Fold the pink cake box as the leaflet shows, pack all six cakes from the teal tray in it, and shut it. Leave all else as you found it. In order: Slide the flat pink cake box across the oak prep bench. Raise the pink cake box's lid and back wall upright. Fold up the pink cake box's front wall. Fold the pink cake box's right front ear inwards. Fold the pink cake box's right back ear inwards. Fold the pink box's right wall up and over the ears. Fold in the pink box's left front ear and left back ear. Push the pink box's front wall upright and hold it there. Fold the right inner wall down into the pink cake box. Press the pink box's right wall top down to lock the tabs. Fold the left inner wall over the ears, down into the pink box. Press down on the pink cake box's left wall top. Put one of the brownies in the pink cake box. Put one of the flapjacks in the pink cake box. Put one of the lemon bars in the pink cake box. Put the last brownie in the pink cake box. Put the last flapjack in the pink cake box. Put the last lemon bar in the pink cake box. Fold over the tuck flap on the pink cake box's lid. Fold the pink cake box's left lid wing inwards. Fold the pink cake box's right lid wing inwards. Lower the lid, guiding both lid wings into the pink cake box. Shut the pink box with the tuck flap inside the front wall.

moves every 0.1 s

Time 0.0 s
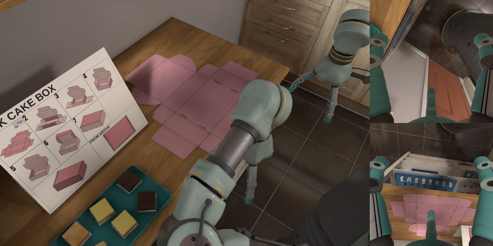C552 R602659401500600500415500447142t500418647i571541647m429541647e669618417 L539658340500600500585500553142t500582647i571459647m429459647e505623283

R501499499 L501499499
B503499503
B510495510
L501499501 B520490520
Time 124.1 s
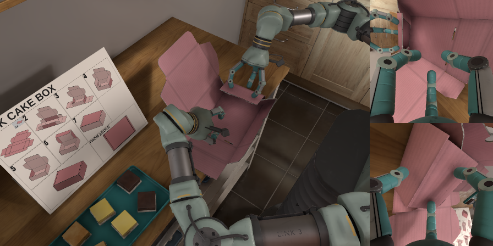C552 R556686438477589462453455424084t500449647i543525647m457525646e639636474 L525678390551565556525550417040t500528647i525486647m476486647e517653291

L497507486508486484500
Ri502500500 L496508486508486484500
Ri501500500 L496510486508486484500
L496512486508486484500
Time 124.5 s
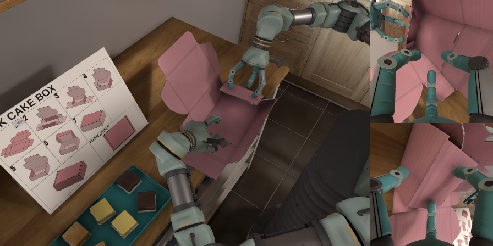C552 R556686438477589462453455424085t500449647i544525647m457525647e639636474 L523681386552550569547551428040t500528647i525486647m476486647e521661281

L495514485508486484500
L495514486508487485500
Rm499501500 L497510490506491489500
hold
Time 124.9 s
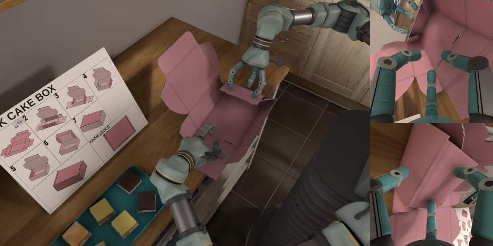C552 R556686438477589462453455424085t500449647i544525647m457525647e639636474 L522684382549537579563548439040t500528647i525486647m476487647e526669273

hold
Ri499500500
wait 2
Rm500500499
hold
L503499500
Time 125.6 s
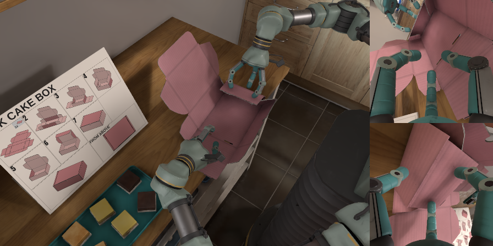C552 R556686438477589461453455424085t500449647i544525647m457526646e639636474 L521685382548534581566547441040t500528647i525486647m476486647e527670272

hold
Ri499499500m500499501
hold
L501499500
hold
Lt500503500m498498500
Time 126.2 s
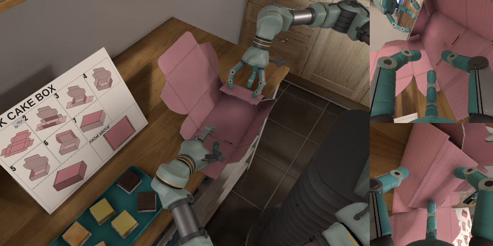C552 R556686438477589461454455424084t500449647i543525647m457525647e639636474 L522685382548534581566547441040t500528647i525486647m476486647e527670272

Lt500518501m489493501
Lt500522502m485491503
Lt500522501m485491502
Lt500522499m485491501
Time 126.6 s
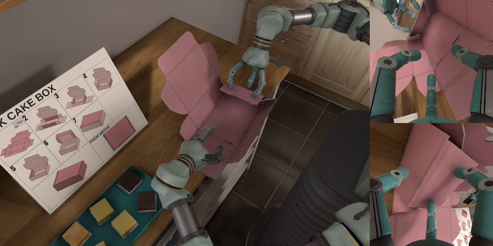C552 R556686438477589462454455424084t500449647i543525647m457525647e639636474 L522685382548534581566547441064t500549648i525486647m463479649e527670272

Ri500500501m499500500 Lt500523497m484491500
Ri500500501 Lt500522496m484491499
Ri500500501 Lt500519495m484491498
Ri500500499 Lt500514497m484491497
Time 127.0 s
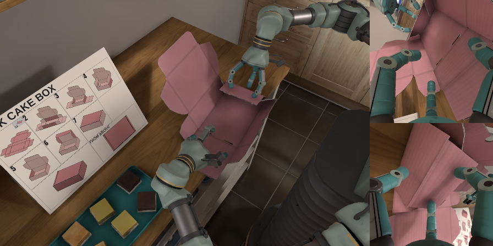C552 R556686438477589461453455424085t500449647i543525647m456525647e639636474 L522685382548534581566547441092t500572645i525486647m447470649e527670272

Lt500510498m485491496
Lt500508498m485491494
Lt500508498m485491493
Lt500508498m485492493
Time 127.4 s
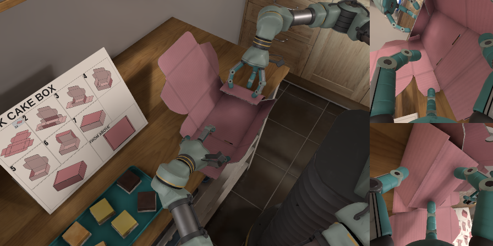C552 R556686438477589462453455424084t500449647i543525646m456525647e639636474 L522685382548534581566547441115t500586642i525486647m429459644e527670272

Ri500500501m501500500 Lt500507498m489494494
Lt500507497m492495495
Lt500508496m493496496
Lt500507496
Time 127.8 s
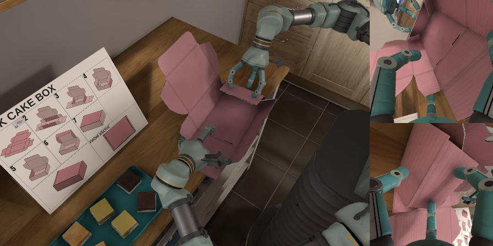C552 R556686438477589462453455424085t500449647i543525647m457525647e639636474 L522685382548534581566547441131t500595639i525486647m416451637e527670272

Lt500506496m495497497
Lt500505497m495497497
Lt500504497
Ri501500500 Lt500487509m495497496
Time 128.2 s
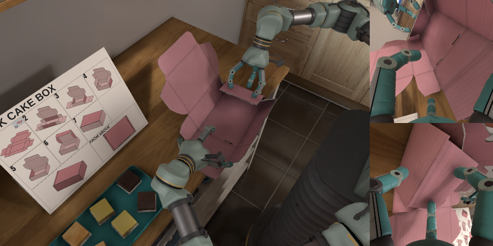C552 R556686438477589461453455424084t500449647i543525647m457525647e639636474 L522685382548534581566547441142t500604634i525486647m408447632e527670272

Rm500499500 Lt500499501m495497494
Lt500511491
Ri501499500 Lt500517486m497498496
hold
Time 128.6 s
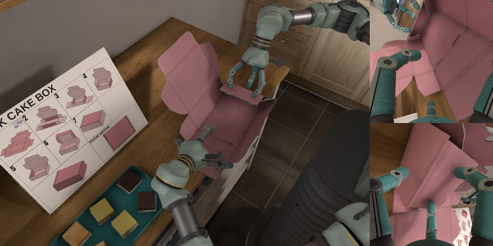C552 R556686438477589461453455424084t500449647i543525647m457525647e639636474 L522685382548534581566547441142t500610629i525486647m404444628e527670272

Lt500502497
hold
hold
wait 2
Rt500517500
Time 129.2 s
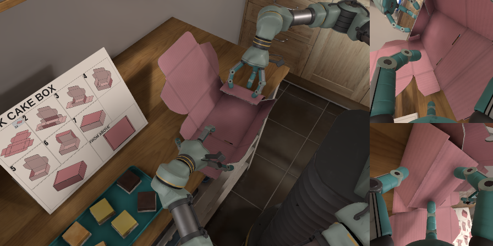C552 R556686438477589461453455424084t500450647i543525647m457525647e639636474 L522685382548534581566547441142t500612626i525486647m404444628e527670272

hold
hold
hold
hold
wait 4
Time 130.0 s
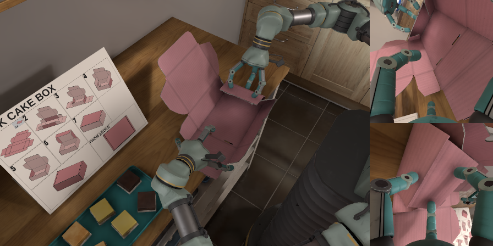C552 R556686438477589461453455424073t500466647i543525647m457525646e639636474 L522685382548534581566547441142t500612626i525486647m404444628e527670272

L502506502
L503512505500501500500
L505516507
L505514508499501500500
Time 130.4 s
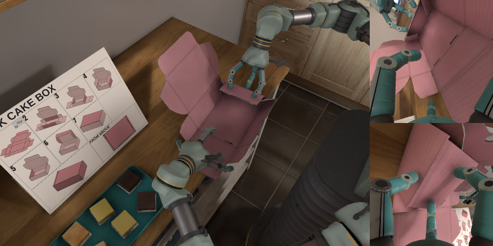C552 R556686438477589461453455424073t500466647i543525647m457525646e639636474 L522689383549534581566547441142t500612626i525486647m404444628e527671273

L506509509
L506505510
L507502509
L506500508
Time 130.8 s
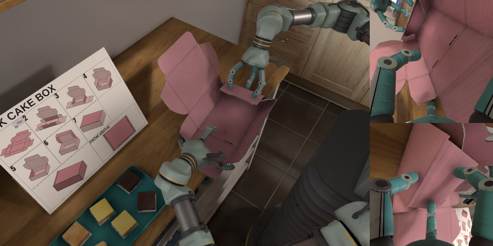C552 R556686438477589461453455424073t500466647i543525647m457525646e639636474 L524691386549534580565546440142t500612626i525486647m404444628e527673276

L505499506
Lm497499498
Lm498500499
Lm498500499
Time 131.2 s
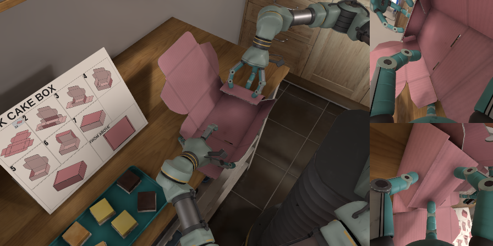C552 R556686438477589461453455424073t500466647i543525647m457525646e639636474 L525691388549534580565546440142t500612626i525486647m402443626e527673277

Lm501502501
Lt500499501m500501500
Lt500467520i522487500m535520521
Lt500458521m537521520
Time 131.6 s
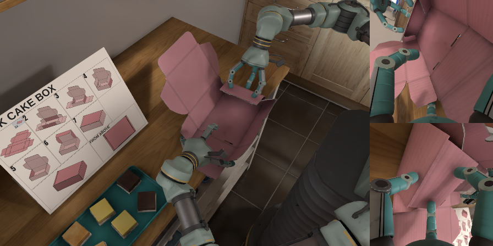C552 R556686438477589461453455424073t500466647i543525647m457525646e639636474 L524692387549535580565546440140t500598637i533481648m415451637e527673277

L502498500t500469517i511494500m527515517
L503497502t500484508i474515494m518510509
L503495503t500483506i459524487m525515508
L504494504t500475505i457525480m536522506
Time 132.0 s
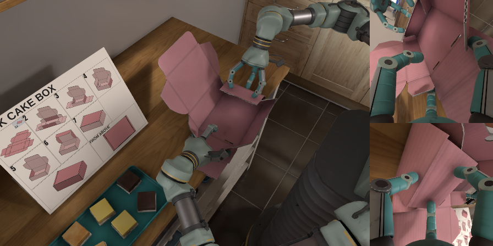C552 R556686438477589461453455424073t500466647i544524647m456525646e639636474 L525691388549535580565546440084t500569650i513493641m443467651e527673277

L504494505t500477503i475515485m531519503
L504494504t500482498i489506495m520513497
L504493504t500491497i500500506m505504496
L504493503t500485493i491505507m506505492
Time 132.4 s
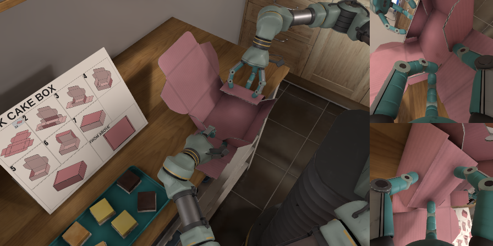C552 R556686438477589461453455424073t500466647i544524647m457525646e639636474 L526689389549535580565546440044t500549650i497502635m466482650e526673278

L503493503t500493495i494504507m499500495
L503493503t500494497i497502506m499499497
L503494503t500497499m502498499
L503494502i501499502m503499500
